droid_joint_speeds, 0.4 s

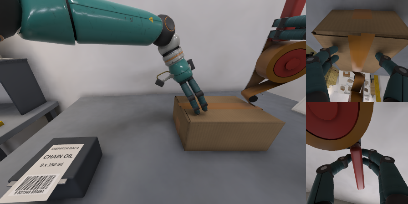R joints 45 90 -57 134 -30 -65 18, 524 -338 1123, 99 -5 13, 6 99 -8, 16, tips 0 -18 144, 12 15 147, -12 16 146. L joints 86 14 -64 53 -84 68 49, 526 -140 914, -6 -50 -86, 100 -2 -6, 86, tips 0 52 145, 12 -51 147, -12 -51 146. Torso joints 483. Base. Head 0 26. Camera 199 0 1071, 90 0 -44, 0 -100 0

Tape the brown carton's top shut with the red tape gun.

[0.00, 0.01, 0.00, -0.01, 0.01, 0.01, 0.00, 0.99, 0.000, 0.000, 0.000, 0.000, 0.000, 0.000, 0.000, 0.000, 0.000, 0.00, 0.00, 0.00, 0.00, 0.00, 0.00, 0.00, 0.28, 0.000, 0.000, 0.000, 0.000, -0.002, -0.001, 0.000, 0.000, 0.000, 0.000, 0.000, 0.000, 0.000, 0.00, 0.00]
